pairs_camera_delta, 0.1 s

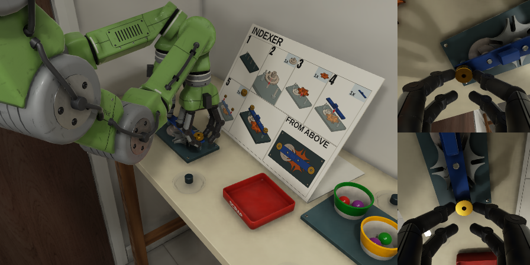R 6 12 884, 5 86 50, 90 -25 35, 23, tips 19 -18 147, 18 21 147, -18 17 146, -18 -17 146. L -104 -64 997, -13 83 54, 17 55 -82, 23, tips 18 19 147, 18 -20 147, -18 -17 147, -18 16 147. Base. Camera 569, -1 -83 -56

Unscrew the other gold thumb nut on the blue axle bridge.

R: position x=+5 y=-2 z=+4 rotation rx=-0.4 ry=-19.0 rz=-12.9 grip=-6 thumb thumb_x=+0 thumb_y=+4 thumb_z=-2 index index_x=+0 index_y=-7 index_z=-3 middle middle_x=+0 middle_y=-5 middle_z=-2 ring ring_x=+0 ring_y=+5 ring_z=-2 | L: position x=+3 y=+4 z=-5 rotation rx=+0.1 ry=-19.0 rz=-12.9 grip=-17 thumb thumb_x=+0 thumb_y=-13 thumb_z=-5 index index_x=+0 index_y=+17 index_z=-7 middle middle_x=+0 middle_y=+15 middle_z=-7 ring ring_x=+0 ring_y=-17 ring_z=-7 | base forward=+0 left=+0 turn_left=+0.0
